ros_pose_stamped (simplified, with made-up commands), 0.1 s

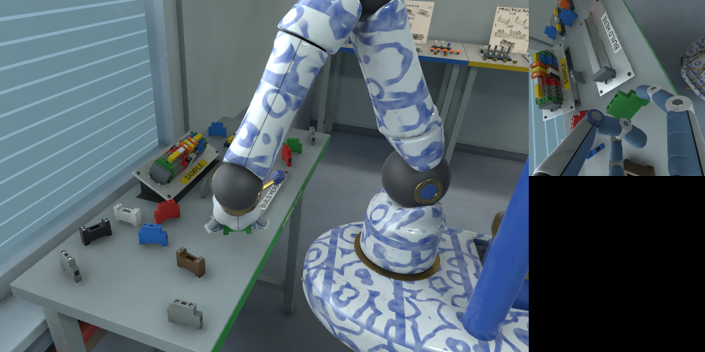R 383 -2 70, 21 -67 -71, -26 66 -71, 56, tips 0 28 103, 35 19 147, -35 18 147. Base. Camera 185 648 551, 19 -85 -49, -97 -23 4
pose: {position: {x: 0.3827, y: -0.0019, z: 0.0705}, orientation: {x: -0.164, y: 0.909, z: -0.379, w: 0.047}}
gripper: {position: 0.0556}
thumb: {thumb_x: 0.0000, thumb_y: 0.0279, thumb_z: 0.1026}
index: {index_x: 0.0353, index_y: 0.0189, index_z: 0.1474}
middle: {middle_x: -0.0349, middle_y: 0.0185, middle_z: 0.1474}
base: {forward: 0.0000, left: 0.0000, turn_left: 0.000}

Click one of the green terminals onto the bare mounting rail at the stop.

pose: {position: {x: 0.3808, y: 0.0035, z: 0.0710}, orientation: {x: -0.200, y: 0.862, z: -0.459, w: 0.078}}
gripper: {position: 0.0411}
thumb: {thumb_x: 0.0000, thumb_y: 0.0280, thumb_z: 0.1026}
index: {index_x: 0.0294, index_y: 0.0180, index_z: 0.1464}
middle: {middle_x: -0.0291, middle_y: 0.0177, middle_z: 0.1464}
base: {forward: 0.0001, left: 0.0002, turn_left: 0.000}
